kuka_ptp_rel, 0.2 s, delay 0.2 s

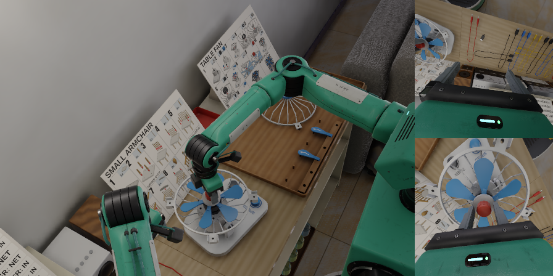R joints 92 15 -91 91 -88 90 -159, 573 21 210, 0 0 -100, -82 57 0, 44. L joints 106 56 -75 100 105 -115 49, 537 335 428, 0 0 -100, 0 100 0, 110. Torso joints 605. Base. Camera 140 598 1322, 37 -53 -76, -87 -47 -10

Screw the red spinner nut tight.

; hold
